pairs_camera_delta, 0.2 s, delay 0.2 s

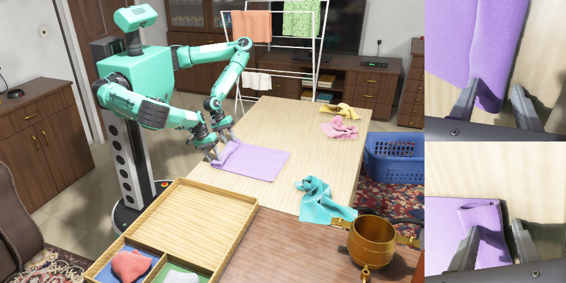R 12 81 1567, 44 85 28, -79 21 57, 42. L 91 -7 1707, 44 85 29, -79 21 57, 43. Base. Camera 1668, -7 -86 -51

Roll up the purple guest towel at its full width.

R: position x=+1 y=+2 z=+0 rotation rx=+0.0 ry=+0.0 rz=-0.1 | L: position x=+1 y=+2 z=+0 | base forward=+0 left=+0 turn_left=+0.0
